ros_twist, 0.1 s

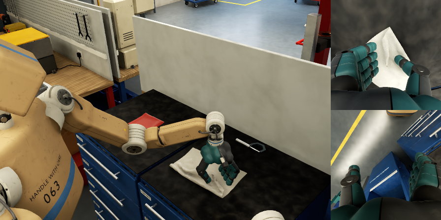R 660 -242 178, 0 0 -100, 0 100 0, 156, tips 0 -96 181, 43 93 184, 14 93 184, -14 93 184, -43 93 184. L 593 365 42, 3 0 -100, -96 -29 -3, 50, tips 0 40 181, 43 -36 183, 14 -36 183, -14 -36 183, -43 -36 183. Camera 521 -673 1001, -10 85 -52, 99 7 -7

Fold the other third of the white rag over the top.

right_twist: {linear: {x: 0.000, y: 0.000, z: 0.000}, angular: {x: 0.00, y: 0.00, z: 0.00}}
right_gripper: {position: 0.156}
right_thumb: {thumb_x: 0.000, thumb_y: 0.000, thumb_z: 0.000}
right_index: {index_x: 0.000, index_y: 0.000, index_z: 0.000}
right_middle: {middle_x: 0.000, middle_y: 0.000, middle_z: 0.000}
right_ring: {ring_x: 0.000, ring_y: 0.000, ring_z: 0.000}
right_little: {little_x: 0.000, little_y: 0.000, little_z: 0.000}
left_twist: {linear: {x: 0.056, y: 0.036, z: 0.013}, angular: {x: 0.06, y: -0.31, z: 0.00}}
left_gripper: {position: 0.051}
left_thumb: {thumb_x: 0.000, thumb_y: 0.000, thumb_z: 0.000}
left_index: {index_x: 0.000, index_y: 0.000, index_z: 0.000}
left_middle: {middle_x: 0.000, middle_y: 0.000, middle_z: 0.000}
left_ring: {ring_x: 0.000, ring_y: 0.000, ring_z: 0.000}
left_little: {little_x: 0.000, little_y: 0.000, little_z: 0.000}
